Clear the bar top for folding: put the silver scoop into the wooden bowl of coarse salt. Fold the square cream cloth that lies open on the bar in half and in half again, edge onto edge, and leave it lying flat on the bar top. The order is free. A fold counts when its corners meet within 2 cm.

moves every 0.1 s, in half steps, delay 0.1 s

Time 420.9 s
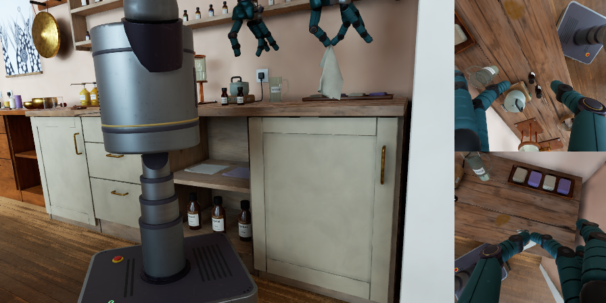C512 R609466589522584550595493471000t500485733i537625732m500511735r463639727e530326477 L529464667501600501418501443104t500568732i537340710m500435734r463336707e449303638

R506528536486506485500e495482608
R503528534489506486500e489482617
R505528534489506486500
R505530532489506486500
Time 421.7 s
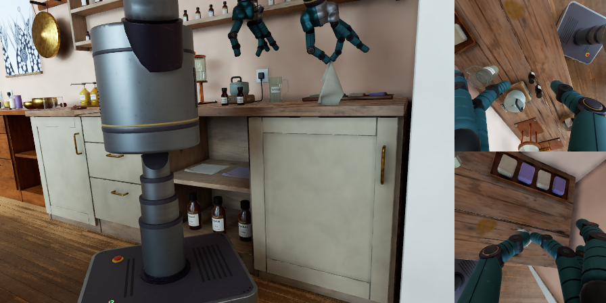C512 R613481605539584537591473468000t500485733i537625732m500511735r463639727e526323520 L529464668501600501418501443104t500568732i537340710m500435734r463336707e449303638

R505530534488506484500
R505524530489506486500
R504514518492506490500
R501504506
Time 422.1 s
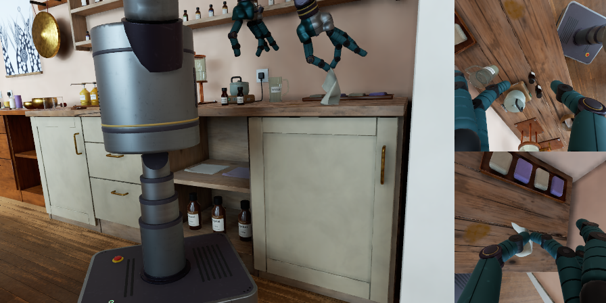C512 R615488612547583530587463468000t500485733i537625732m500511735r463639727e517327547 L529464668501600500418501443104t500568732i537340710m500435734r463336707e449303638

hold
L499496494
hold
R497498497500500498500
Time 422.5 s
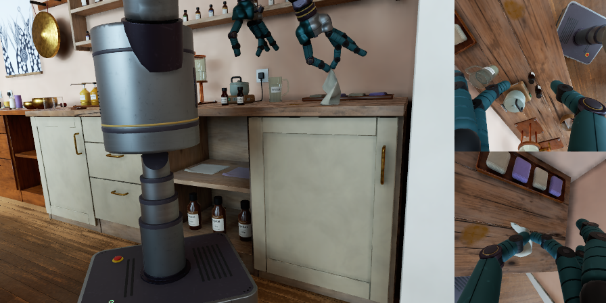C512 R615488613549583529586461467000t500485733i537625732m500511735r463639727e514328553 L529464667501600501418501443104t500568732i537340710m500435734r463336707e449303638

hold
hold
hold
R500496498
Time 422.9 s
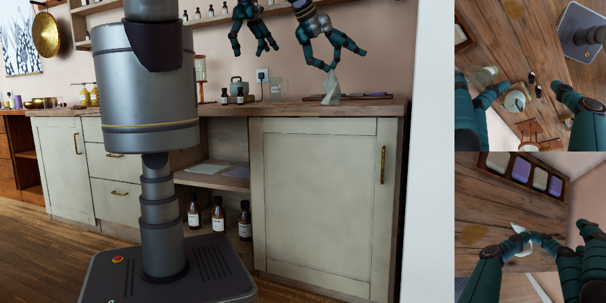C512 R615488613549582529586460467000t500485733i537625732m500511735r463639727e513328554 L529464667501600500418501443104t500568732i537340710m500435734r463336707e449303638

hold
L498496498
hold
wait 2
R497496497
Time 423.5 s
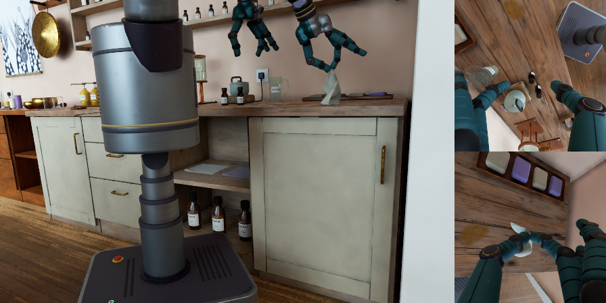C512 R615488613549582529586460467000t500485733i537625732m500511735r463639727e513328554 L529464667501600500418501443104t500568732i537340710m500435734r463336707e449303638

hold
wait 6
R492486492499494506500
R489476486499488513500
R489464478501484514500
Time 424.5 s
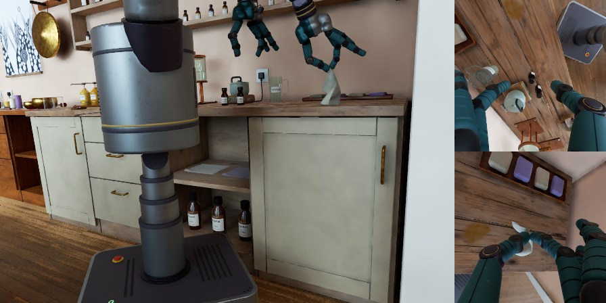C512 R614487612546584529587462469000t500485733i537624732m500511735r463639727e515327551 L529464668501600500418501443104t500568732i537340710m500435734r463336707e449303638

R487462476502482516500 L499496494
R485460477502480518500e566504356
R485458479504478520500e561514359
R485456477507478521500e555520369
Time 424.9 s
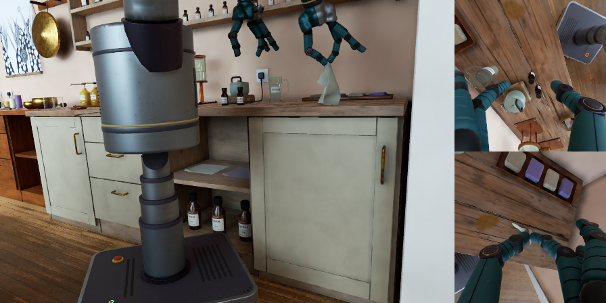C512 R611479607531589534595473483000t500485733i537624732m500511735r463639727e527324521 L529464667501600501418501443104t500568732i537340710m500435734r463336707e449303638

R482456473507476521500e549526379 L498496498
R477454472509474523500e546532383
R477456470511474524500e544540392
R477456468511474524500e540544403
